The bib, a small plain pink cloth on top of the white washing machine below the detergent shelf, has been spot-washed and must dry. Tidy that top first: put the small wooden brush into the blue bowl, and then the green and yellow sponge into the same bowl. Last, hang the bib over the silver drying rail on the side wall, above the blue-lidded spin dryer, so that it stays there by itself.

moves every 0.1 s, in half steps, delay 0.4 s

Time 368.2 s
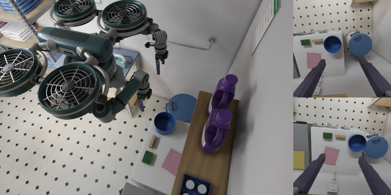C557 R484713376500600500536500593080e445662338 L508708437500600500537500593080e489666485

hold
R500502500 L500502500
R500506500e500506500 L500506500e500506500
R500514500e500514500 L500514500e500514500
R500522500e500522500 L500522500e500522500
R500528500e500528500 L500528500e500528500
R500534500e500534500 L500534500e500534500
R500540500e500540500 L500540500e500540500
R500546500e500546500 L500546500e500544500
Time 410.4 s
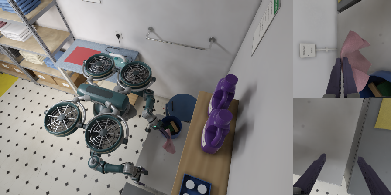C557 R473833297533594493481500402076e400783313 L518798356558566452433572518004e484780436

hold
hold
hold
hold
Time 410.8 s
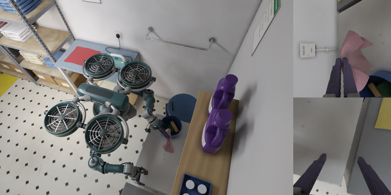C557 R473833297533594493481500402076e400783313 L518798356558566452433572518004e484780436

L524478511497500490500
L549458526496500482500e513502523
L572444544494500478500e520504539
L581448556493500477500e523512549
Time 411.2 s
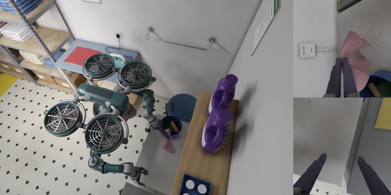C557 R473833297533594493481500402076e400783313 L518798356558566452433572518004e484780436

Re497498500 L588456569493500479500e525512563
L589470578495502483500e524512567
L588476582496502486500e520508572
L587486586497502488500e516510571
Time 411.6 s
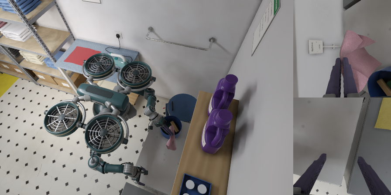C557 R473832297533594493481500402076e399782313 L526791360563560451440578517004e486780440

L583484585497502488500e509512566
L582482590497500488500
L575480592497500488500
L567474596497500488500
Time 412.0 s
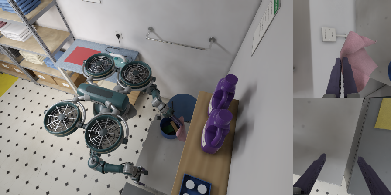C557 R473832297533594493481500402076e399782313 L543785375569550448449585514004e491783453

L561470601497500488500
L555468604497496488500
L550464611497488485500
L545462614499482482500
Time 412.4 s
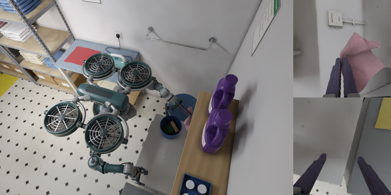C557 R473833297533594493481500402076e399782313 L559781393572543446456589513004e492784466

L539460615500476480500
L535460614500474480500
L532458614499472479500
L530456618499472479500
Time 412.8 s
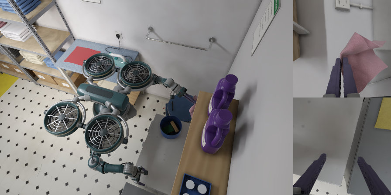C557 R473833297533594493481500402076e399782313 L570775414577536448464593510004e491784478

L526454619499472479500
L520452620499472479500
L516452619499472479500
L513452622500472480500
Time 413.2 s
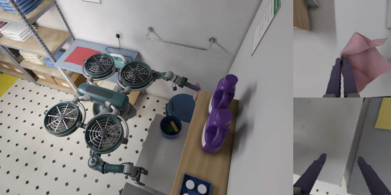C557 R473833297533594493481500402076e399782313 L578766440590523464477597504004e487784489

L510454620500474480500
L504454621499474479500
L497456620499472479500
L493456622499472482500
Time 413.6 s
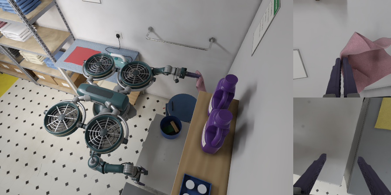C557 R473833297533594493481500402076e399782313 L582757461597511479489599501004e484784495

L487456620500474484500
L480458619500476487500
L471462617500476490500
L466464618502476494500
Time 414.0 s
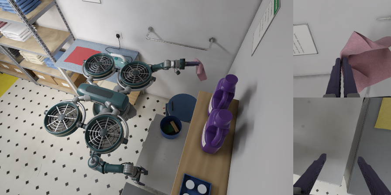C557 R473833297533594493481500402076e399782313 L582747488600496500504600500004e480783502

L458466615501478496500
L451468611501478496500
L442470610501478496500
L436472607501478496500
